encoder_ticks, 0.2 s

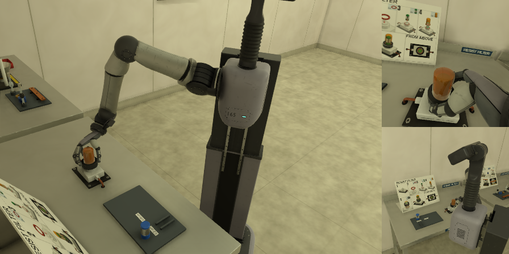R joints 142 53 -56 105 -70 55 73, 321 -502 61, 50 40 -77, 64 -77 1, 52, tips 12 7 104, 19 72 106, 4 72 105, -8 36 46. Torso joints 833. Base. Camera 1086 57 776, -83 -20 -52, -27 96 7
3663,2655,1413,3242,1249,2673,2879,52,12,7,104,19,72,106,4,72,105,-8,36,46,833,0,0,2048

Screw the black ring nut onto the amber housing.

3667,2599,1495,3421,1745,2650,2717,38,14,31,101,19,63,105,5,62,103,-8,35,47,834,0,0,2048
